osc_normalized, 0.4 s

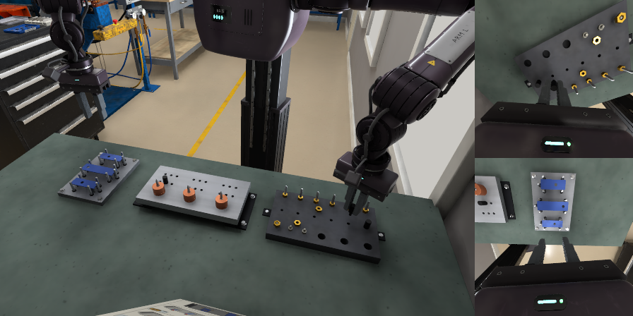R 403 -282 183, 0 0 -100, 34 -94 0, 34. L 302 406 79, 0 0 -100, -29 -96 0, 12. Base. Camera 824 395 571, -69 -38 -61, -49 87 0

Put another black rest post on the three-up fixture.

[0.000, 0.000, 0.000, 0.000, 0.000, 0.000, 0.38, 0.025, -0.163, 0.158, 0.000, 0.000, 0.000, 1.00, 0.000, 0.000, 0.000]
